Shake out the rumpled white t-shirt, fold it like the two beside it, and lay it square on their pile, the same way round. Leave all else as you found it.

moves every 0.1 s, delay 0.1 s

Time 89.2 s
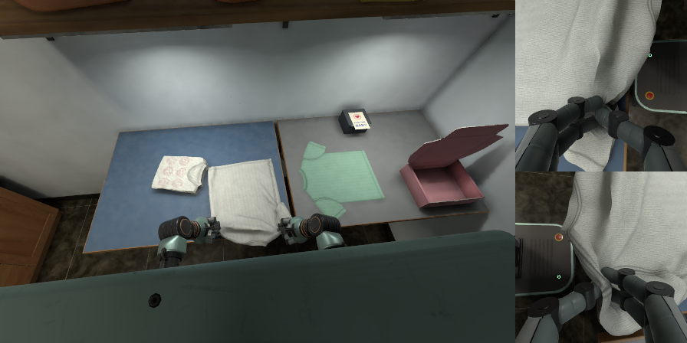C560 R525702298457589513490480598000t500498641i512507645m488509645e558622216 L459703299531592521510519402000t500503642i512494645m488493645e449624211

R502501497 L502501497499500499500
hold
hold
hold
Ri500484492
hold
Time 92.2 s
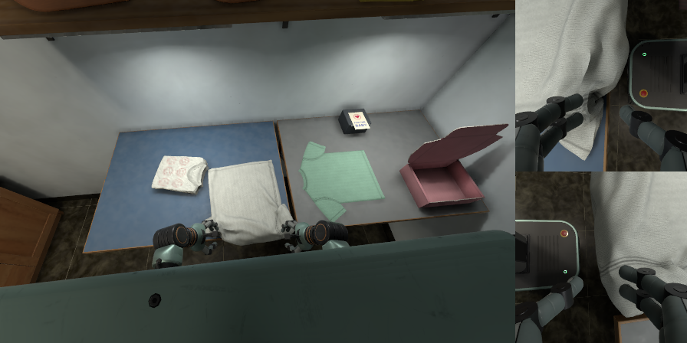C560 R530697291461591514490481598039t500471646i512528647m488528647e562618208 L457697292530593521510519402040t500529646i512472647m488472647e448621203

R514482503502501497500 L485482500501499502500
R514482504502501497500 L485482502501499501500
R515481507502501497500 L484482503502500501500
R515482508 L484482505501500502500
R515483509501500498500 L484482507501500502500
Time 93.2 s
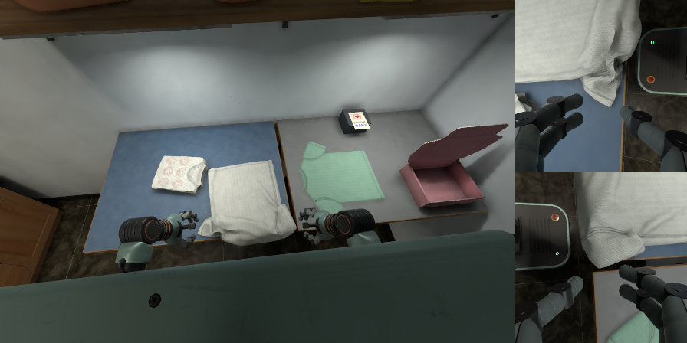C560 R545680299469593521490475596040t500471646i512528647m488528647e580616210 L440680296525593526511524404040t500529646i512472647m488472647e428620202

R509490509501500498500 L489490508501500502500
R507492508 L491492506
R505493506501501499500 L493494505
R503496503 L497496503501500500500
hold
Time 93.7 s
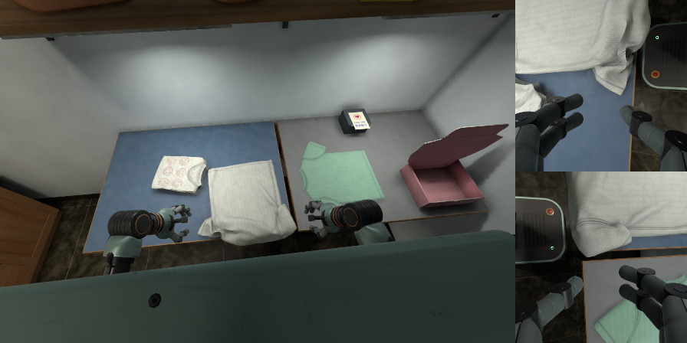C560 R548676303472593522490474596040t500471646i512528647m488528647e585616213 L436676300523593527510526404040t500529646i512472647m488472647e422620204

hold
hold
R498499507501499500500t500501500i500499500m500499500 L500498505501501501500t500499500i500501500m500501500
R496497514502498499500 L500497512501502501500
R493496521502497499500 L500496518501502501500
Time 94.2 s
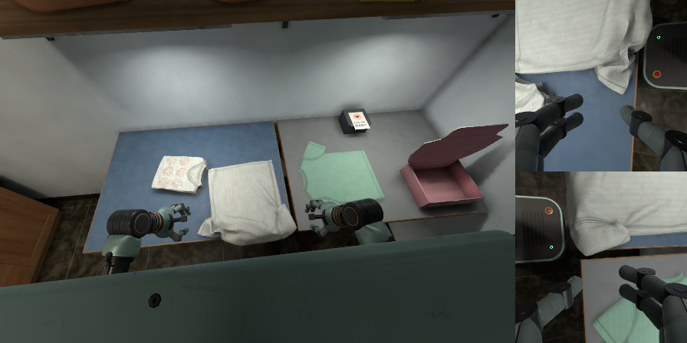C560 R548675306472593523490473596039t500471646i512527647m488527647e583617216 L436675301522593528509527404039t500529646i512472647m488473647e423621206

R491495525502497499500 L501495522502503501500
R489495529502496499500 L502494525503504501500
R489494531503496499500 L502494527503504502500
R487494535504495499500 L503494530503504502500
R486494536504495498500 L503494531503505502500
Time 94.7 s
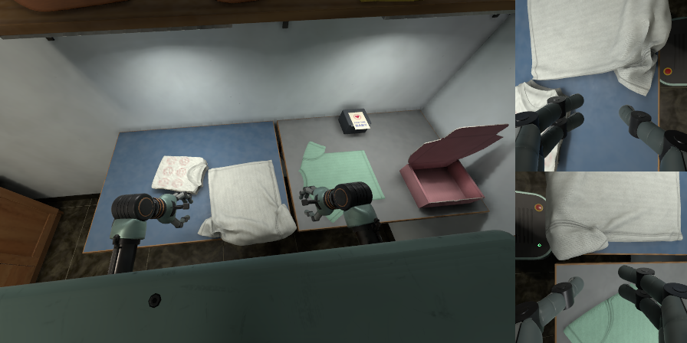C560 R543673319472593525483469594038t500472646i512527647m488527647e572624228 L436673314522593531503531405038t500529646i512473647m488473647e428625218

R484494540504495498500 L504494534503505502500
R483494540504495499500 L505494535504505502500
R482494541504495499500 L506494536504505502500
R481494540504495498500 L506495536504505503500
R480495541505495498500 L506495537504505503500
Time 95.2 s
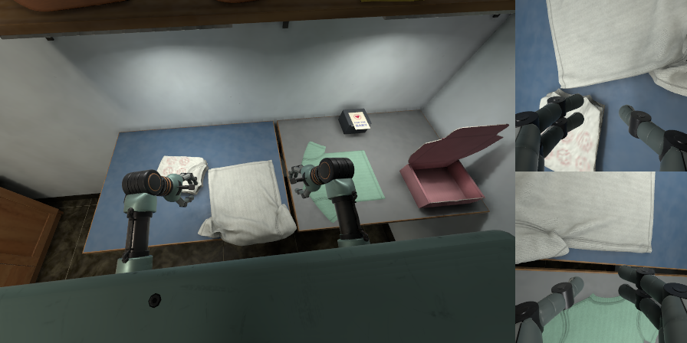C560 R535671338472592528474464590038t500472646i512527647m488527647e562627243 L438671330522592534494536407038t500529646i512473647m488473647e433627231

R480496540505494499500 L507496536504505503500
R480496540504494499500 L507496536504506502500
R480496540504495499500 L507496536504506502500
R480497538504495498500 L507497535504505502500
R481498535504495498500 L507498532504504502500
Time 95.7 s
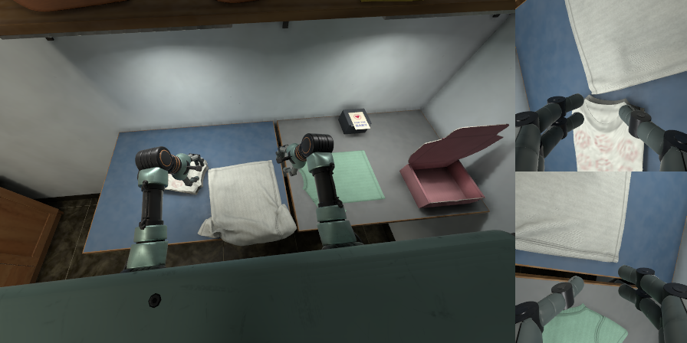C560 R523669362471590532464458583038t500472646i512527647m488527647e549624266 L442669351522590538482542411038t500529646i512473647m488473647e439625252

R482498533504496499500 L508498529503504502500
R483498530504496499500 L507499527503504502500
R485500527504496499500 L507500525503504502500
R486501524503497499500 L506502522503503502500
R488502519502497500500 L505502517502503501500
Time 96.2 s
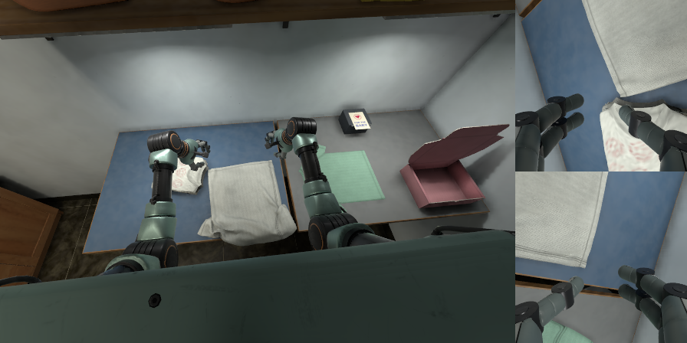C560 R514669378470589535456454578038t500472646i512527647m488527647e544618280 L446669366521589541474545415038t500529646i512473647m488473647e441620264

R491502514502498500500 L504502513502502501500
R496502507 L503501506
hold
R500498499501500500500
hold
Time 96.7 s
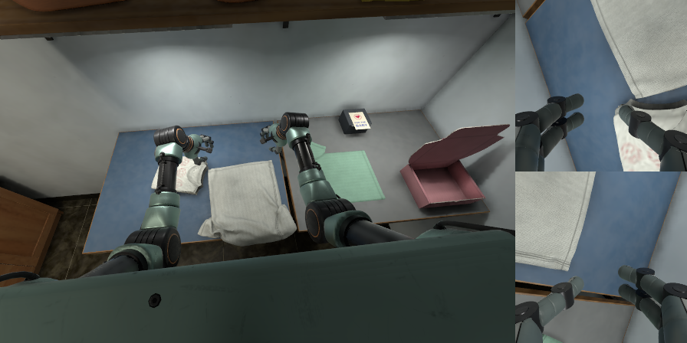C560 R511670383470588536454453576038t500472646i512527647m488527647e543616283 L447670371521588542471547416038t500529646i512473647m488473647e442619267

R500499499 L500500499
R500503499e500503502 L500503500e499503502
R500510499e500510502 L500510500e499510502
R501518499e500517502 L500517499e499518502
R501524499e501521502 L500524499e499521501
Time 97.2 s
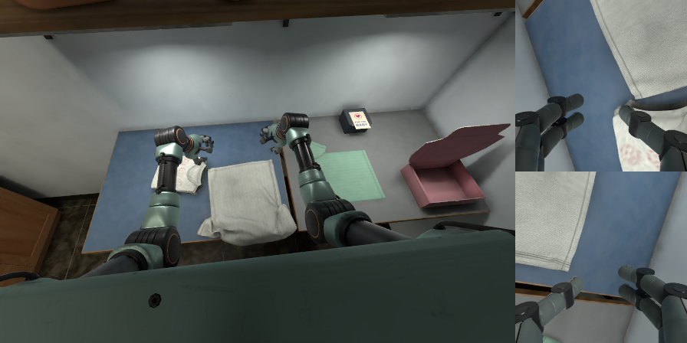C560 R511671384470588537454453575038t500472646i512527647m488527647e543617283 L447671371521588542471547416038t500529646i512473647m488473647e442620267

R500526499e501521503 L500527499e499521501
R500523499e500520503 L500524499e499521501
R500522499e500520502 L500521498e499521501
R500519499e500520502 L500519498e499521501
R500520498e500520502 L501520499e499521502
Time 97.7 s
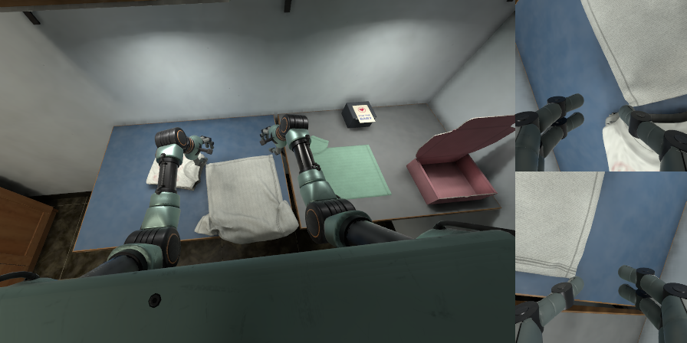C560 R511672384470588537454453575038t500472646i512527647m488527647e543617284 L447672371521588542471547416038t500529646i512473647m488473647e442620267

R501519499e500521502 L501519499e499521502
R501519499e500520502 L501519499e499521502
R500518499e500520502 L500518499e499521502
R500514499e499520502 L500513499e499520502
Re500512502 L500506499e499513502
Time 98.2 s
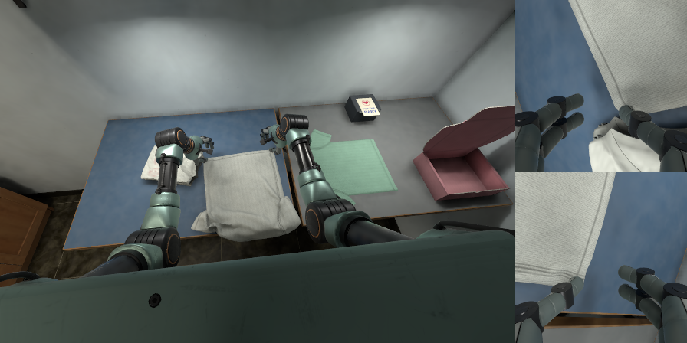C560 R511672384470588537454453575038t500472646i512527647m488527647e543617283 L447672371521588542471547416038t500529646i512473647m488473647e442620267

hold
hold
hold
hold
R500501499 L500501500
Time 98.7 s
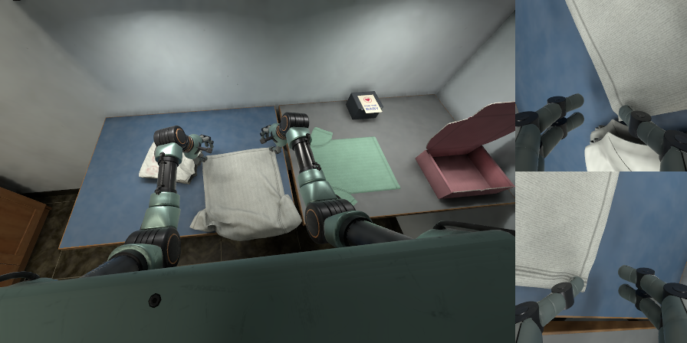C560 R511670384470588537454453575038t500472646i512527647m488527647e543616284 L447670371521588542471547416038t500529646i512473647m488473647e442619267

R500503499 L500503500
R500505499 L500505499
R501505499 L500505498
R501505499 L500505498
R500505499 L500505499
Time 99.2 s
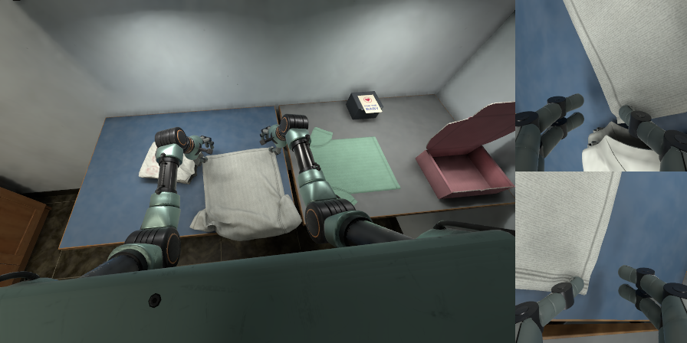C560 R511673384470588537454453575038t500472646i512527647m488527647e543616284 L447673371521588542471547416038t500529646i512473647m488473647e442619267

R500505499 L500505499
R500504499 L500504499
L501502499
hold
hold
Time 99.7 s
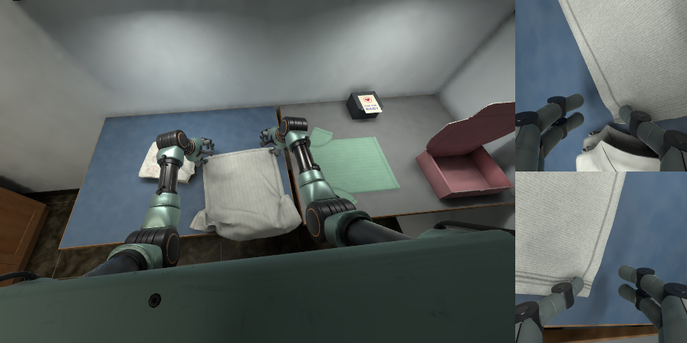C560 R511675384470588537454453575038t500472646i512527647m488527647e543616284 L447675371521588542471547416038t500529646i512473647m488473647e442619267

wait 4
L500498499
hold
hold
hold
R500500499 L500500499
L500501499
R500500499 L501501499
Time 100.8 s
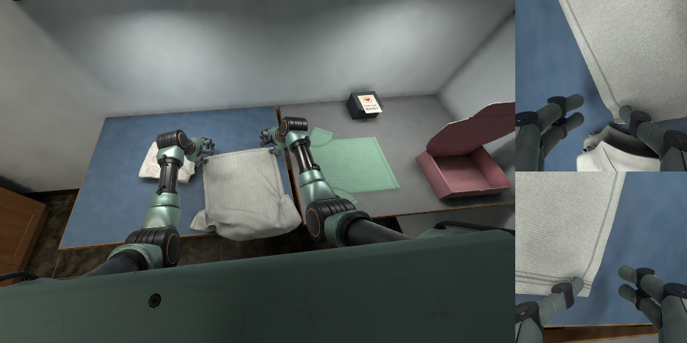C560 R511675384470588537454453575038t500472646i512527647m488527647e543616284 L447675371521588542471547416038t500529646i512473647m488473647e442619267

R500501499 L501501499
hold
L500500499
Rt500499500 Lt500500499
hold
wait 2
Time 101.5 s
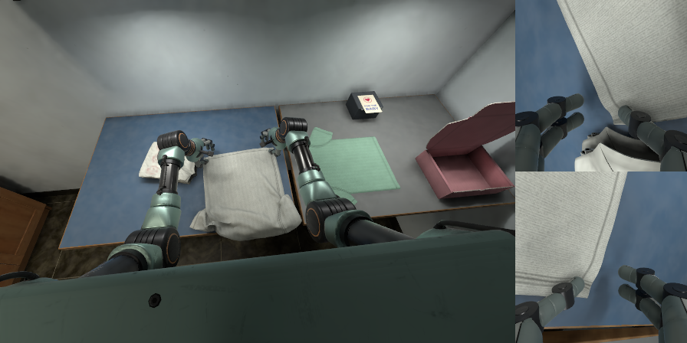C560 R511675384470588537454453575037t500473646i512527647m488527647e543615284 L447676371521588542471547416037t500528645i512473647m488473647e442619267

R501499500t500498500 L501499501
R501499501 L501499503
R502500502 L501499504t500501501
R502500503 L502499504
R502500504 L502499505
R502499504 L502499505
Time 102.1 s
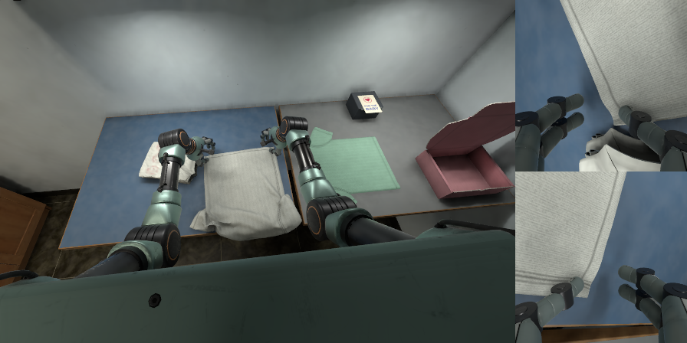C560 R512676385470588537454453576038t500472645i512527647m488527647e544615286 L448676374521588542471547416038t500528645i512473647m488473647e442618270

R502499504 L502500506
R502500504 L502500507
R502500505 L502499507
R503500505 L502500506
R503500505 L502500507
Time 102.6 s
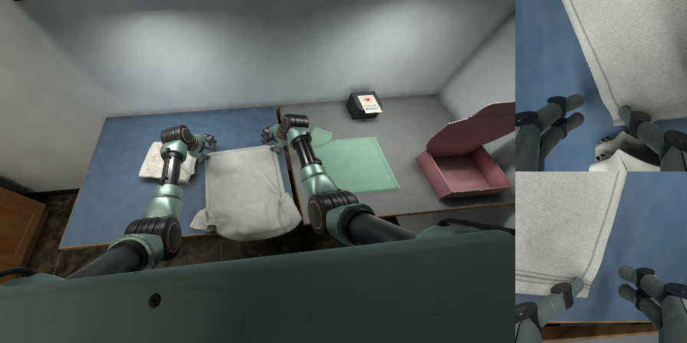C560 R513676388470588537454453576038t500472645i512527647m488527647e545613289 L449676377521588542471547416038t500528646i512473647m488473647e442616274

R502500505 L502500507
R502500504 L502500506
R503500504 L502500506
R503500504 L502500506
R502500504t500498501 L502499506
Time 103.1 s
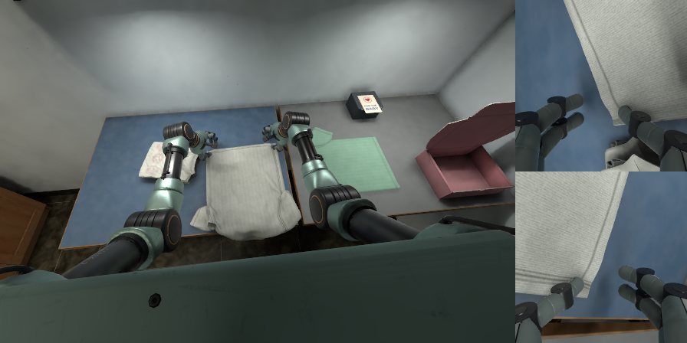C560 R514676391470588537454453576038t500472645i512527647m488527647e546611292 L449676381521588542471546416037t500528645i512473647m488473647e442613277

R502500504 L502499506t500502501
R502500503 L502500505
R501500503 L502500504t500502500
R501500502 L502500503
L501500502
